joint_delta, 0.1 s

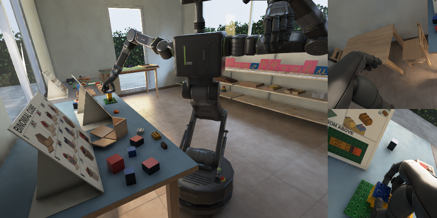R joints 42 118 -113 80 45 32 81, 94 -734 815, 14 14 -98, 79 -61 3, 16, tips 19 24 107, 19 66 108, 6 45 63, -10 43 56, -22 42 51. L joints 87 77 -38 123 86 -102 42, 375 343 1127, 0 0 -100, -100 0 0, 96, tips 15 12 123, 21 -106 124, 4 -106 125, -13 -107 122, -28 -104 102. Torso joints 253. Base. Camera 1079 309 1146, -82 -45 -34, -46 89 -6

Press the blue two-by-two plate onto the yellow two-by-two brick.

R505495494497502499496485t498507497i501487495m500500500r500499500l500500500 L502497500500499497502500 B500500500
